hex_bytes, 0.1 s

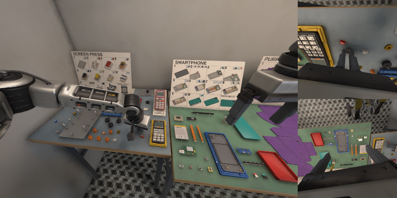R 269 193 171, 0 100 0, -100 0 -3, 110. L -43 426 311, 8 97 23, -94 0 33, 12. Base. Camera 443, 0 60 80, 100 0 0

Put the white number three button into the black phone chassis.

8008008008008008000007EC7F47C3800800800EE9800800800
